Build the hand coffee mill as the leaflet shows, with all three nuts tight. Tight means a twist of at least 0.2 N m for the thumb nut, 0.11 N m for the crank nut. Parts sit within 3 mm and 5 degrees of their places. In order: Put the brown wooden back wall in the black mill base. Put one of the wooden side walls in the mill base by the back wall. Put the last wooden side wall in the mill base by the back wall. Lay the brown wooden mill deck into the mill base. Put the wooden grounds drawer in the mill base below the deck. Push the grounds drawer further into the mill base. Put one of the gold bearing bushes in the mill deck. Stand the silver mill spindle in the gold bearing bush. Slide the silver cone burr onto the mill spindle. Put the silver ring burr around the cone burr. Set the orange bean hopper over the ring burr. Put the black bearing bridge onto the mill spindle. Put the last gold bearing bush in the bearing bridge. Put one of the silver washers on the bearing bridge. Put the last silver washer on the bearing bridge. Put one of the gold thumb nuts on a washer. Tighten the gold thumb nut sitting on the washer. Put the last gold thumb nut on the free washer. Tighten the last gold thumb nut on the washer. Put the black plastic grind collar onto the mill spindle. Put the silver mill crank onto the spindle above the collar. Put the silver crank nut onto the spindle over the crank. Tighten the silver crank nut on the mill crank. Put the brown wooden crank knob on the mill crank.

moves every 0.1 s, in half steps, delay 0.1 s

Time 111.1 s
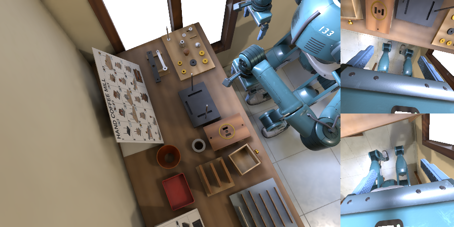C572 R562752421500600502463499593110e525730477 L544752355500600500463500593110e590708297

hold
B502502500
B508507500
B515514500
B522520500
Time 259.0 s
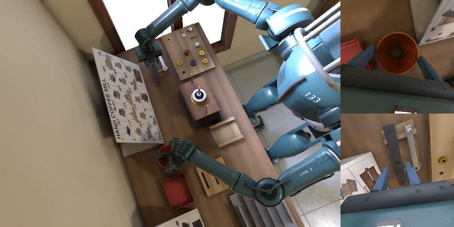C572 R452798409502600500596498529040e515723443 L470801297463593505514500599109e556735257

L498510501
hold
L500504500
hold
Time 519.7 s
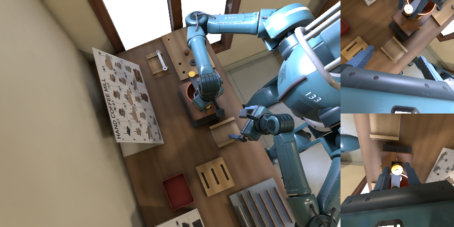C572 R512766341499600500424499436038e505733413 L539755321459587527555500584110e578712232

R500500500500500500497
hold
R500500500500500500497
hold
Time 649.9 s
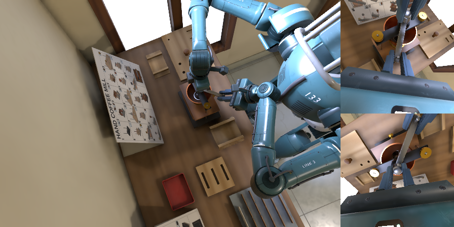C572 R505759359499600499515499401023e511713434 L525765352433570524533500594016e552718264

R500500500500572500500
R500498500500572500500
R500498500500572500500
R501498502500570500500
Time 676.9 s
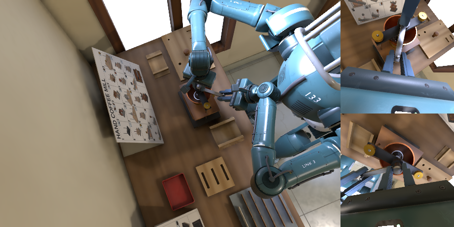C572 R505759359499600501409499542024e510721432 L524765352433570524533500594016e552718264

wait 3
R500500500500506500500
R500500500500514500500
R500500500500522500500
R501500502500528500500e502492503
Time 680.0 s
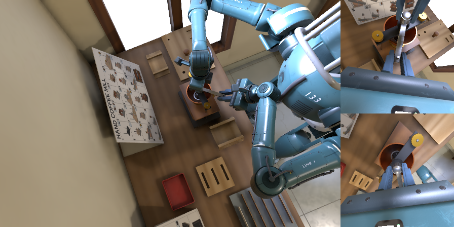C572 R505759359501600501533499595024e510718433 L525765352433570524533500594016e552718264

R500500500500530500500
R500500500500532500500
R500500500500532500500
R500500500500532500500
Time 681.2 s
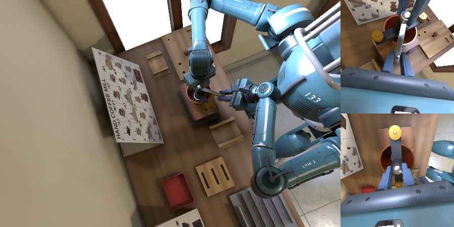C572 R505759359501600500586499550024e510717433 L525765352433570524533500594016e552718264

R501500502500532500500
R501500502500532500500
R500500500500530500500
R500500500502530499500
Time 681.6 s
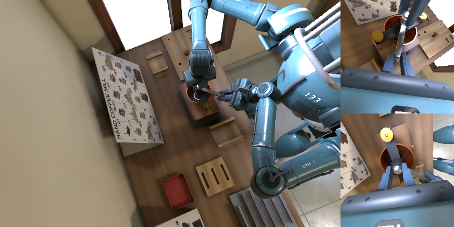C572 R505759359501600499596499528024e511717434 L524765352433570524533500594016e552718264

R500500500502532499500
R500500500500530500500
R500500500500524500500
R500500500500518500500
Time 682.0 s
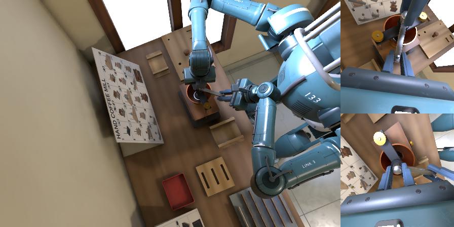C572 R505759359501600499600499505024e510717433 L524765352433570524533500594016e552718264

hold
hold
R498500501500506500500
R497500499500514500500
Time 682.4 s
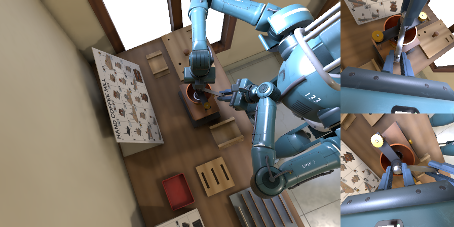C572 R505759359501600499600499497024e510717433 L524765352433570524533500594016e552718264

R500500500500522500500e501492502
R500500500500528500500
R500500500500532500500
R500500500500532500500
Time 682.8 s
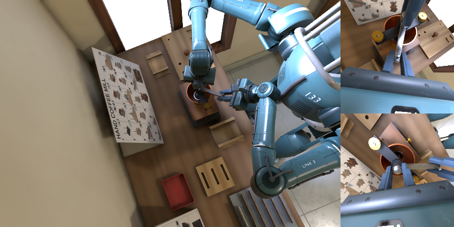C572 R505759359501600499598499481024e511716434 L524765352433570524533500594016e552718264

R500500500500530500500
R500500500500530500500
R500500500500522500500
R500500500500514500500
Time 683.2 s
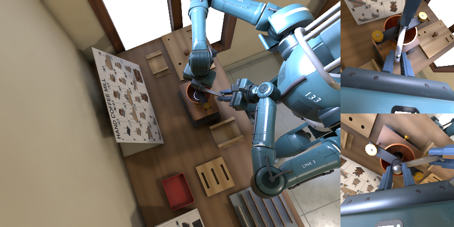C572 R505759359501600499591499459024e511715433 L524765352433570524533500594016e552718264

R500500500500512500500
R500500500500512500500
R500500500500510500500
R500500500500510500500
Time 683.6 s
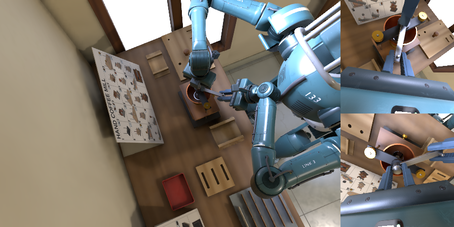C572 R505759359501600499587499450024e511715433 L524765352433570524533500594016e552718264

R500500500500510500500
R500500500500510500505
R500500500500510500500
R500500500500512500500
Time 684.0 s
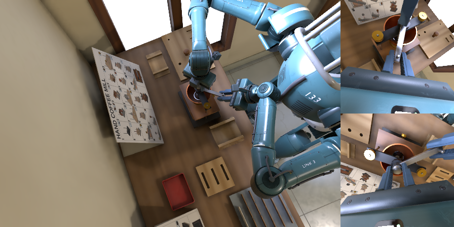C572 R505759359501600499583499444024e511715433 L525765352433570524533500594016e552718264

R500500500500512500500
R500500500500512500500
R500500500500518500500
R500500500500526500500
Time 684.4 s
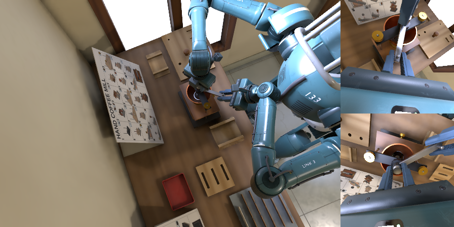C572 R505759359501600499578499437024e511715433 L524765352433570524533500594016e552718264

R498500501500530500500
R498500501500532500505
R498500501500532500500
R498500501500530500500e503490501
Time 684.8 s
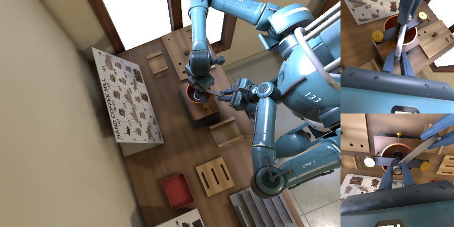C572 R505759359501600499563499422023e511715433 L524765352433570524533500594016e552718264

R500500500500490500500
hold
hold
hold
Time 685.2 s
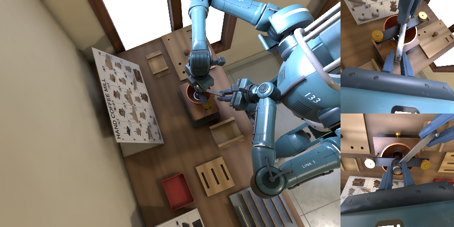C572 R505759359501600498561498421023e511714434 L525765352433570524533500594016e552718264

hold
R500500500500500500492
hold
hold
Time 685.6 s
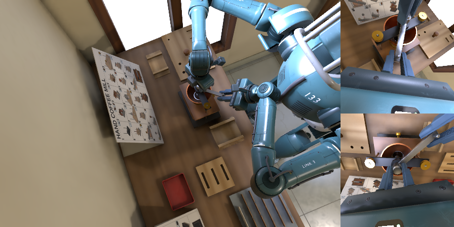C572 R505759359500600498561498421022e511714434 L524765352433570524533500594016e552718264

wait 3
R501500502500502500500
R499500503500506500500
R498500501500508500500
R500500500500510500500
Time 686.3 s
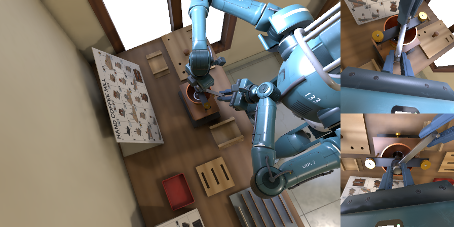C572 R505759359500600498560498420022e511714434 L524765352433570524533500594016e552718264

R500500500500510500500
R500500500500508500500
R500500500500506500500
R500500500500504500500
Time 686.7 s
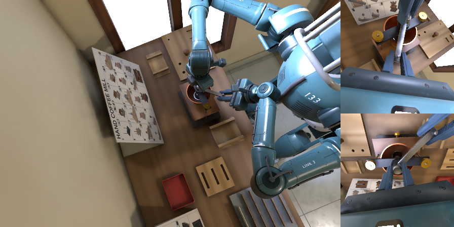C572 R505759359500600498555498416022e511714434 L524765352433570524533500594016e552718264

R500500500500504500500
hold
R500500500500502500500
R500500500500504500500
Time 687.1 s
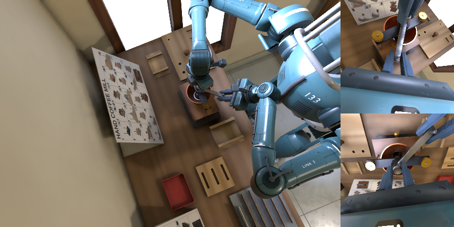C572 R505759359500600498553498415022e511714434 L525765352433570524533500594016e552718264

R500500500500506500500
R500500500500508500500
R499498498500508500500
R499498498500508500500
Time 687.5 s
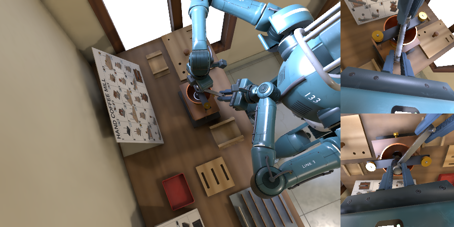C572 R505759359500600498549499413022e511714434 L525765352433570524533500594016e552718264

R499498498500508500500
R500498500500508500500
R500500500500508500500
R500500500500510500500
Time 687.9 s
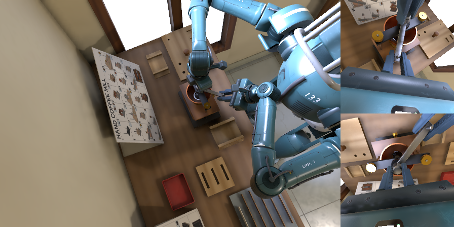C572 R505759359500600499544499410022e511714433 L524765352433570524533500594016e552718264

R500500500500510500500
R500500500500508500500
R500500500500508500500
R500500500500508500500
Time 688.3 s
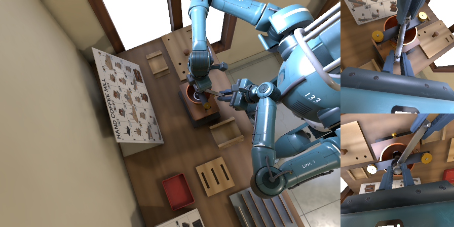C572 R505759359500600499538499408022e511714433 L524765352433570524533500594016e552718264

R500500500500508500500
R500500500500508500500
R500500500500508500500
R500500500500508500500
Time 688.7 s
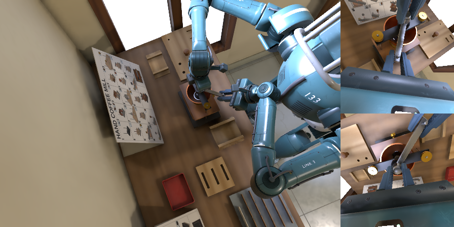C572 R505759359500600499533499406022e511714433 L525765352433570524533500594016e552718264

R500500500500508500500
R500502500500508500500
R500500500500508500500
R500500500500508500500
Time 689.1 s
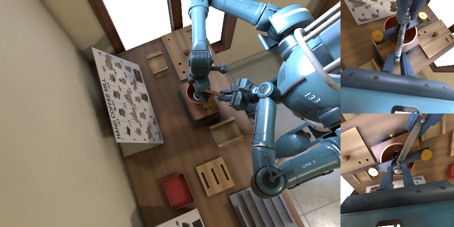C572 R505759359500600499527499404022e511714433 L525765352433570524533500594016e552718264

R500500500500508500500
R500500500500508500500
R498500501500508500500
R498500501500508500500
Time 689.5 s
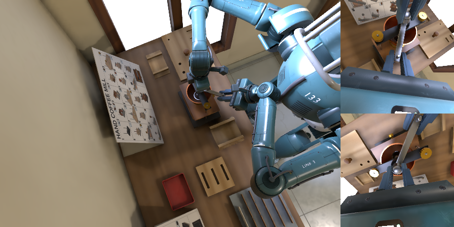C572 R505759359500600499521499402022e511714433 L525765352433570524533500594016e552718264

R500500500500508500500
R500500500500508500500
R501500502500508500500
R501500502500508500500
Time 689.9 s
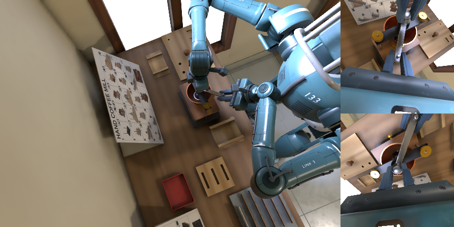C572 R505759359500600499515499401022e511714433 L524765352433570524533500594016e552718264

R500500500500508500500
R500500500500508500500
R500500500500508500500
R501500502500508500500
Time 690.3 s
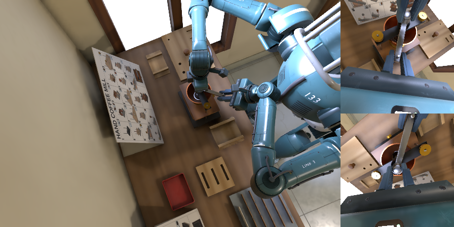C572 R505759359500600498509499400022e511714434 L524765352433570524533500594016e552718264

R500500500500508500500
R498500501500508500500
R498500501500508500500
R498500501500508500500
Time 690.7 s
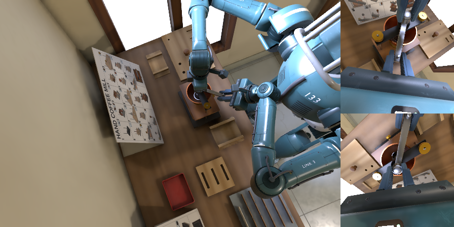C572 R505759359500600498503498400022e511714434 L525765352433570524533500594016e552718264

R500500500500508500500
R500500500500508500500
hold
hold
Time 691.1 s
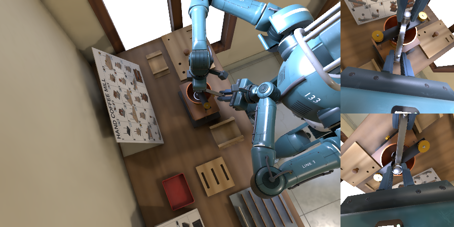C572 R505759359500600498498498400022e511714434 L524765352433570524533500594016e552718264

R500500500500508500500
R500500500500514500500
R500500500500516500500
R501500502500516500500
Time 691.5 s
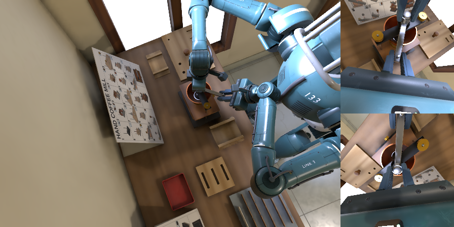C572 R505759359499600498491498400022e511714434 L524765352433570524533500594016e552718264

R499500503500516500500
R498502501500516500500
R498502501502516499500
R498502501502516499500
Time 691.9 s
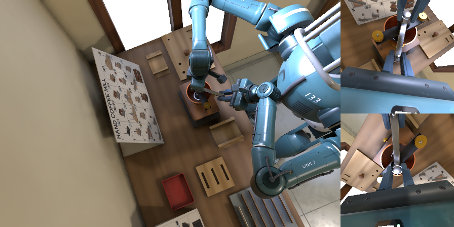C572 R505759359499600498479498402022e511713434 L525765352433570524533500594016e552718264

R501502502500516500500
R501502502500516500500
R501502502500516500500
R499500503502516499500
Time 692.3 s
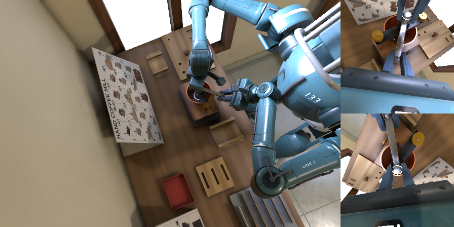C572 R505759359499600498468498405022e511713434 L525765352433570524533500594016e552718264

R499500503502516499500
R499500503500516500500
R499500503500512500500
R499500503502508499500
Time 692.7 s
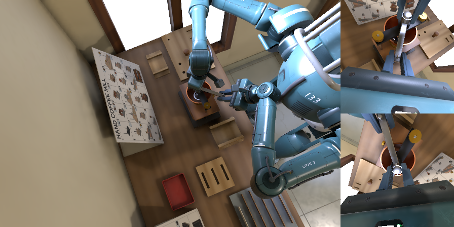C572 R505759359499600498457498410022e511713434 L524765352433570524533500594016e552718264

R499500503502506499500
R499500503502506499500
R499500503501506502500
R499500503501508502500
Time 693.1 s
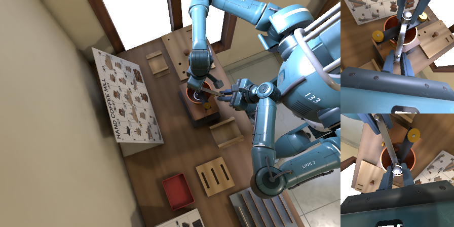C572 R505759359499600498453498412022e511713434 L524765352433570524533500594016e552718264

R499500503502510499500
R499502503502514499500
R499502503502516499500
R498500501502516499500
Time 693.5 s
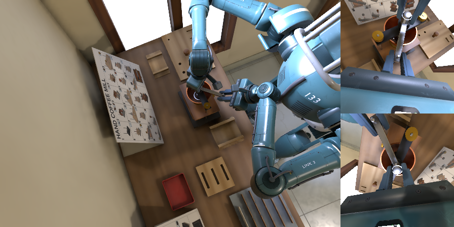C572 R505759359499600498446498416022e511713434 L524765352433570524533500594016e552718264

R498500501502512499500
R498500501501508502500
R499500503501506502500
R499500503500506500500
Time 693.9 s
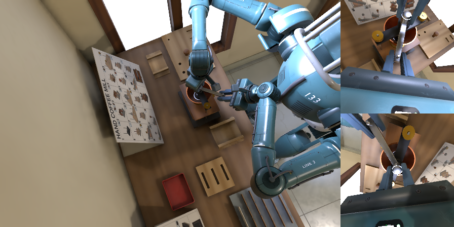C572 R505759359499600499440498420022e511713434 L525765352433570524533500594016e552718264

R498500501500506500500
R498500501500506500500
R498500501502510499500
R498500501502514499500
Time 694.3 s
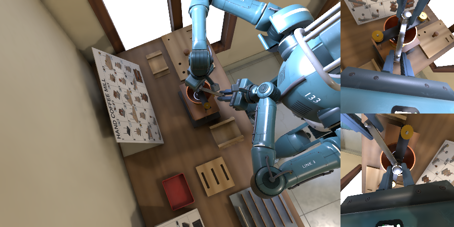C572 R505759359499600499436498423022e511713434 L525765352433570524533500594016e552718264

R498500501501516502500
R498500501501516502500
R499500503500516500500
R499500503500516500500
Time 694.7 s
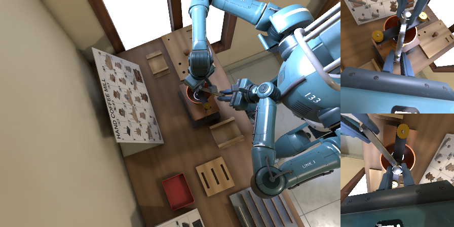C572 R505759359499600499428499431022e511713434 L525765352433570524533500594016e552718264

R499500503501516502500
R498500501503516501500
R498500501502516499500
R498500501500516500500
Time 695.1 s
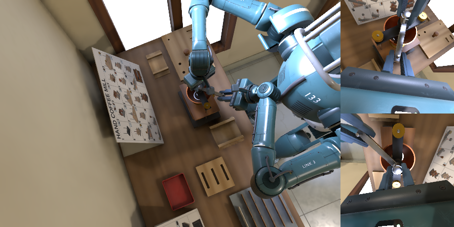C572 R505759359499600499420499440022e511713434 L525765352433570524533500594016e552718264

R501500502500516500500
R501500502501516502500
R501500502500516500500
R500500500502516499500
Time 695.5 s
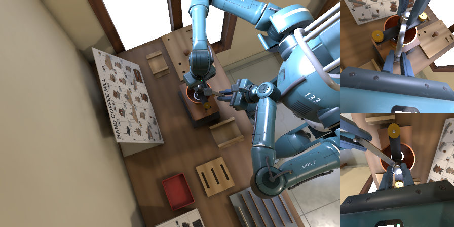C572 R505759359498600499413498450022e511713434 L525765352433570524533500594016e552718264

R500500500502516499500
R500500500500516500500
R501500502500516500500
R501500502500514500500
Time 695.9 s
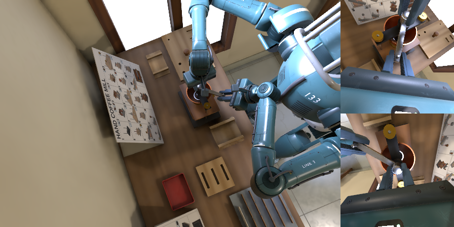C572 R505759359498600500408498461022e511712434 L524765352433570524533500594016e552718264

hold
R500500500502502499500
hold
hold
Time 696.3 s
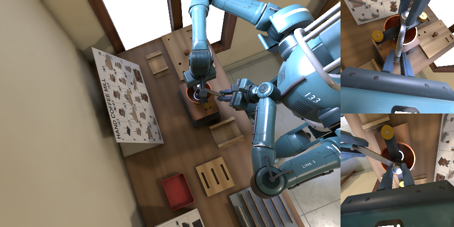C572 R505759359498600500406498466022e511712434 L524765352433570524533500594016e552718264

R501500502500494500500
R501500502500488500500
R500500500500486500500
R500500500502486499500 L500500500500500500505
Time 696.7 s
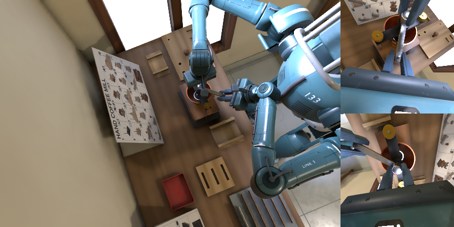C572 R505759359498600499408498461022e511712434 L525765352433570524533500594016e552718264

L502498499
L506494499500500500505
L511486496
L517482493500500500509
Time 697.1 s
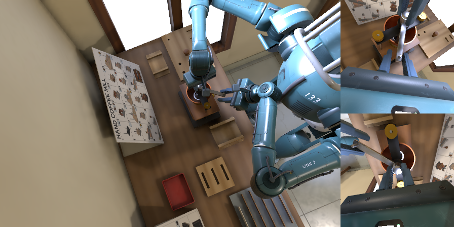C572 R505759359498600500410499456022e511713434 L525764352433570524533500594026e552718264

L520480491
L518480492500500500508
L518482495
L515482494500500500503
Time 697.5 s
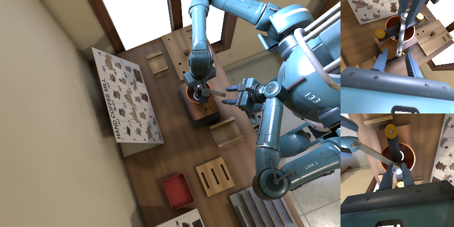C572 R505759359498600500410498456022e511713434 L529760350433570524533500594043e553715263

L513486495
R500500500500498500500 L510492497
R500500500500492500500
R500500500500482500500
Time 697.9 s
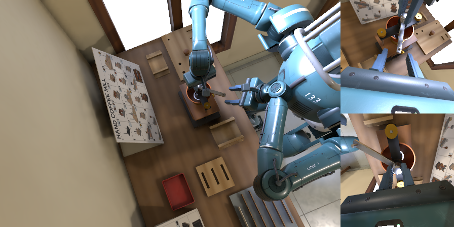C572 R505759359498600500411498455022e511713434 L532757349433570524534500594046e553713262

R500500500500470500500e500494500 L500500500
R500500500500460500500
R501500502500448500500
R501500502500440500500
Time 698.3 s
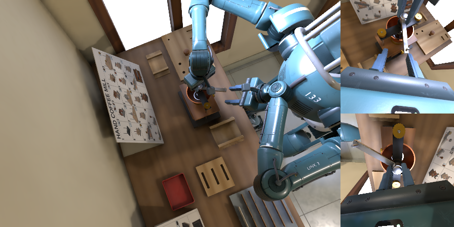C572 R505759359498600499425498434022e511712434 L532757349433570524533500594046e553713262

R500500500500438500500
R500500500500438500500
R500500500500436500500
R498498501500436500500
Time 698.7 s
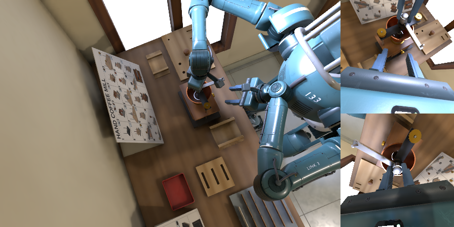C572 R505759359499600498463498407022e511714434 L532757349433570524533500594046e553713262

R500498500500436500500
R500500500501438502500
R500500500501438502500e500496500
R500500500500436500500
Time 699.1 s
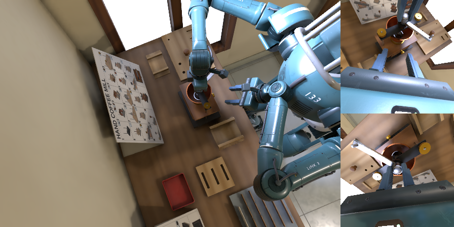C572 R505759359499600498510498401022e511715434 L532757349433570524533500594046e553713262

R500500500500436500500
R498500501500438500500
R500500500500436500500
R500500500500436500500
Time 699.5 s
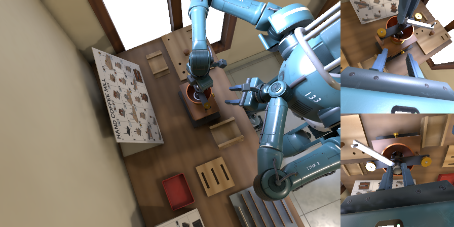C572 R505759359500600498555498417022e511715434 L532757349433570524533500594046e553713262

R500500500500436500500
R500502500500436500500
R500500500500438500500
R500500500500438500500
